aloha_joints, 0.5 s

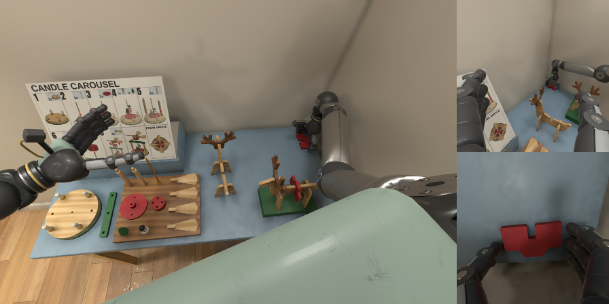R joints 25 20 35 56 -21 -87 -4, 520 -575 17, 1 0 -100, 97 -26 1, 93, tips 0 -56 145, 23 55 147, 0 54 147, -23 54 147. L joints 4 30 10 127 -67 11 138, 476 96 414, 36 -93 -7, -93 -36 -5, 126, tips 0 76 145, 23 -74 147, 0 -74 147, -23 -74 147. Torso joints 864. Base. Camera 119 -26 778, 51 -20 -83, -37 -93 0
[0.074, 0.516, 0.183, 2.212, -1.175, 0.186, 2.417, 1.00, 0.000, 0.076, 0.145, 0.023, -0.074, 0.147, 0.000, -0.074, 0.147, -0.023, -0.074, 0.147, 0.430, 0.348, 0.614, 0.979, -0.371, -1.510, -0.063, 0.73, 0.000, -0.056, 0.145, 0.023, 0.055, 0.147, 0.000, 0.054, 0.147, -0.023, 0.054, 0.147, 0.864, 0.000, 0.000, 0.000]

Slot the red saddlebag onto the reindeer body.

[0.081, 0.515, 0.177, 2.206, -1.175, 0.182, 2.417, 1.00, 0.000, 0.076, 0.145, 0.023, -0.074, 0.147, 0.000, -0.074, 0.147, -0.023, -0.074, 0.147, 0.438, 0.358, 0.597, 0.933, -0.360, -1.481, -0.064, 0.54, 0.000, -0.044, 0.146, 0.023, 0.040, 0.147, 0.000, 0.040, 0.147, -0.023, 0.040, 0.147, 0.863, 0.000, 0.000, 0.000]
